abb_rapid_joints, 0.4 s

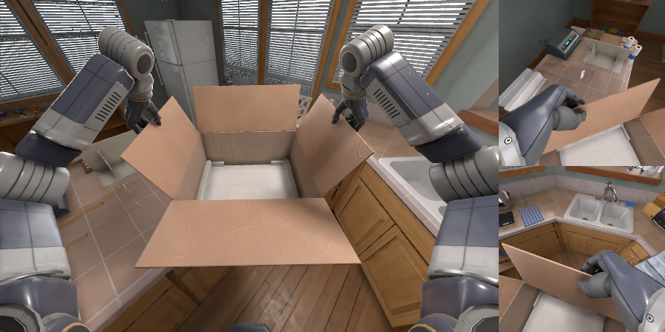R joints 35 100 -60 68 56 -111 123, 630 -279 1452, 46 28 -84, 2 -95 -31, 0, tips 15 49 121, 21 63 124, 4 63 125, -13 63 121, -28 84 109. L joints 36 98 -57 70 53 -113 123, 622 293 1451, 47 -26 -84, 2 -95 31, 8, tips 16 -53 121, 21 -84 128, 5 -67 125, -12 -78 122, -28 -81 110. Torso joints 837. Base. Head 0 41. Camera 125 1 1705, 75 0 -67, 0 -100 0
T_ROB_R: MoveAbsJ [34.6,100.1,-59.7,68.3,55.6,-111.0,123.3], vmax, fine, tool0;
T_ROB_R: g_MoveTo 0.0;
T_ROB_R: Set_thumb [15.4,48.9,121.5];
T_ROB_R: Set_index [20.9,63.1,124.3];
T_ROB_R: Set_middle [4.0,63.2,124.7];
T_ROB_R: Set_ring [-12.6,63.3,121.1];
T_ROB_R: Set_little [-27.6,83.7,109.5];
T_ROB_L: MoveAbsJ [36.0,98.3,-57.2,70.2,53.0,-113.2,123.5], vmax, fine, tool0;
T_ROB_L: g_MoveTo 8.0;
T_ROB_L: Set_thumb [15.8,-52.7,120.8];
T_ROB_L: Set_index [20.7,-84.5,128.3];
T_ROB_L: Set_middle [4.5,-66.9,124.7];
T_ROB_L: Set_ring [-12.5,-77.6,121.7];
T_ROB_L: Set_little [-27.8,-81.0,109.5];
Set_torso [836.7];
Set_base [0.0,0.0,0.0];
Set_head [0.1,41.3];

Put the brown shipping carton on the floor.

T_ROB_R: MoveAbsJ [34.6,100.1,-59.7,68.0,55.6,-111.0,123.2], vmax, fine, tool0;
T_ROB_R: Set_thumb [16.7,65.9,112.5];
T_ROB_R: Set_index [20.2,53.0,121.2];
T_ROB_R: Set_middle [4.4,57.3,122.4];
T_ROB_R: Set_ring [-12.2,61.5,120.4];
T_ROB_R: Set_little [-27.6,84.3,109.4];
T_ROB_L: MoveAbsJ [35.7,98.4,-57.3,69.7,52.9,-113.3,123.4], vmax, fine, tool0;
T_ROB_L: g_MoveTo 0.0;
T_ROB_L: Set_thumb [17.8,-61.7,115.8];
T_ROB_L: Set_index [20.8,-85.0,128.6];
T_ROB_L: Set_middle [4.9,-53.9,118.7];
T_ROB_L: Set_ring [-12.5,-78.4,121.7];
T_ROB_L: Set_little [-27.7,-80.9,109.5];
Set_base [-45.6,22.3,-12.1];
Set_head [0.0,41.3];
